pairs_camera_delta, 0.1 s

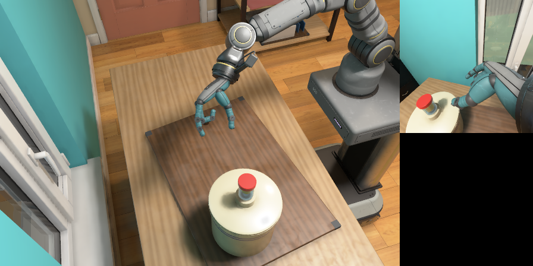R 37 -11 796, 23 97 4, -96 24 -12, 38, tips 13 5 104, 13 74 105, 6 37 62. Base. Camera 1742, -5 -62 -78

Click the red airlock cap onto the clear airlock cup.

done
